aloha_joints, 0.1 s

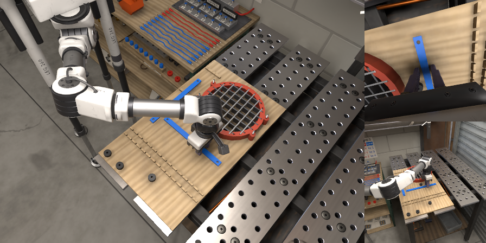R joints 30 106 -96 85 -74 86 44, 799 128 25, 0 -1 -100, 17 -99 0, 28. Torso joints 638. Base. Camera 1077 -176 859, -41 32 -85, 60 80 1
[0.517, 1.850, -1.671, 1.479, -1.285, 1.505, 0.770, 0.26, 0.638, 0.000, 0.000, 0.000]

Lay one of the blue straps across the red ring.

[0.517, 1.850, -1.671, 1.480, -1.285, 1.505, 0.770, 0.00, 0.638, 0.000, 0.000, 0.000]
